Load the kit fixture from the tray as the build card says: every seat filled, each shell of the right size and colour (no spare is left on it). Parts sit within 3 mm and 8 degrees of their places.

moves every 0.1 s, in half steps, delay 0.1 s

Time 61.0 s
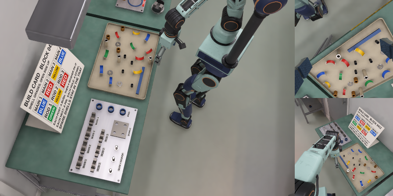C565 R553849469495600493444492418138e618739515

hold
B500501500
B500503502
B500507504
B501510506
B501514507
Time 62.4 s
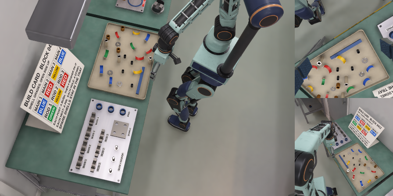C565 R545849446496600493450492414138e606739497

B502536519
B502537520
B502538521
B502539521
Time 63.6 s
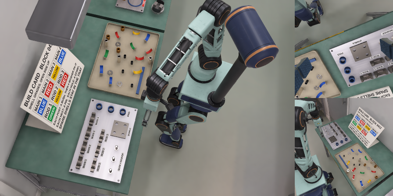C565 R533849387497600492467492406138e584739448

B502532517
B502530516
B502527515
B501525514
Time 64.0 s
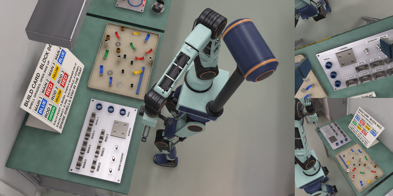C565 R531849370498600492472492404138e579739434

B501522512
B501519510
B501516509
B501513507
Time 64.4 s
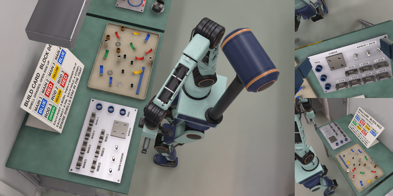C565 R531849358498600492476492403138e576739424

B501510505
B501506503
hold
hold
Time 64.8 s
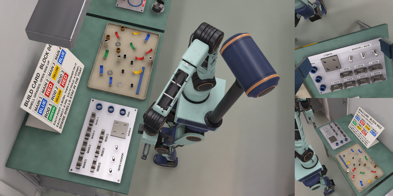C565 R531849352498600492477492403138e575739419

R500490503500500500460
R499482501500500500460
R496480510500500500460
R490486524500498500460
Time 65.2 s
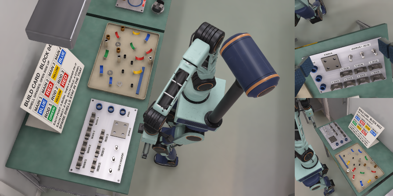C565 R531847352498600492477492403128e576738419

R479492545500498500460
R474496562500496500466
R463500580500496500500
R455500588500496500500
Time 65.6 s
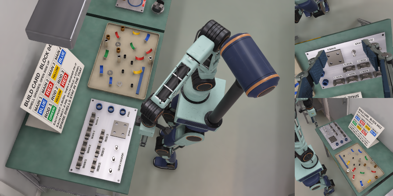C565 R527845361498600492479491403072e582737421

R450500593501494499500
R450500593503494500500
R453502593501494501500
R460502591501496501500
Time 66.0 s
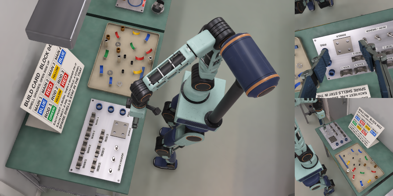C565 R517845381499600491483491402067e585737424

R459502596501496501500
R456500595503494500500
R453500595501494499500
R452500594500496500500
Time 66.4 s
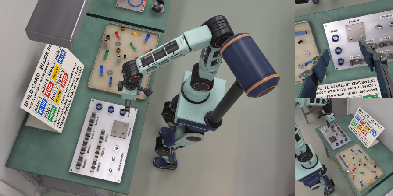C565 R508845401499600491487491401067e584737426

R450498595501496501500
R452496597501494501500
R450498595501494501500
R450502595503494500500
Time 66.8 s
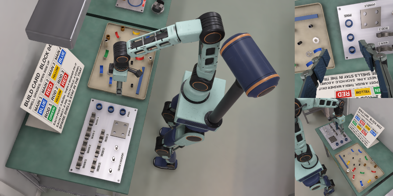C565 R497844422500600491491491401067e577738430

R450500593503496500500
R450498593501496501500
R453504593501494501500
R455514594501494501500
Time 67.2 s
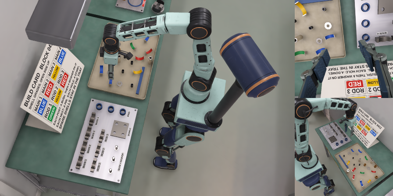C565 R487844443500600491495491401067e567741437

R458530591501494501500
R462546587501496501500
R465562581501496501500
R468570573501496501500
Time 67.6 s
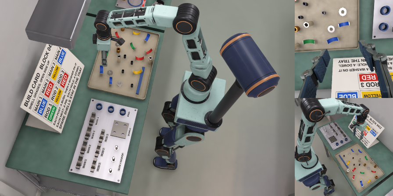C565 R478850463501600491499491400067e556746446

R476580556e458538543
R485586534e465534536
R491590514
R496592501
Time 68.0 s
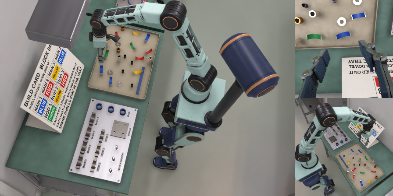C565 R472867475501600491501491400067e546755455

R499588496501498501500
R501582496
R503574494
R501562496
